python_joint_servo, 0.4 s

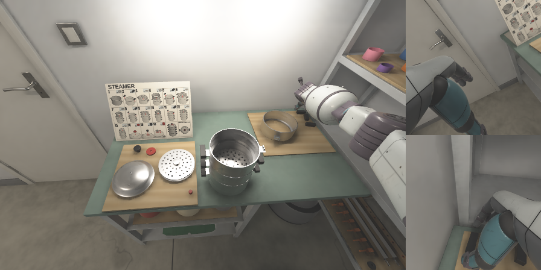R joints 85 43 -75 36 35 -57 123, 903 -747 52, 46 -8 -88, -20 -98 -1, 42, tips 21 15 153, 22 100 155, 9 54 93. L joints -41 70 65 111 80 -59 3, 498 665 262, 0 0 -100, -100 0 0, 119, tips 21 14 152, 30 -130 154, 6 -130 154. Torso joints 497. Base. Head -8 47. Camera 184 -11 683, 67 -9 -73, -14 -99 0
right.servo_j([1.487, 0.752, -1.314, 0.622, 0.614, -1.002, 2.146])
right.gripper.move(0.042)
right.move_thumb(0.021, 0.015, 0.153)
right.move_index(0.022, 0.100, 0.155)
right.move_middle(0.009, 0.054, 0.093)
left.servo_j([-0.708, 1.216, 1.139, 1.944, 1.396, -1.026, 0.056])
left.gripper.move(0.119)
left.move_thumb(0.021, 0.014, 0.152)
left.move_index(0.030, -0.130, 0.154)
left.move_middle(0.006, -0.130, 0.154)
torso.move(0.497)
base.move(0.000, 0.000, 0.000)
head.move(-0.139, 0.821)

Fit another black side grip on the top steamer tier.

right.servo_j([1.472, 0.698, -1.305, 0.520, 0.608, -0.950, 2.130])
right.gripper.move(0.041)
right.move_index(0.022, 0.101, 0.155)
right.move_middle(0.009, 0.055, 0.092)
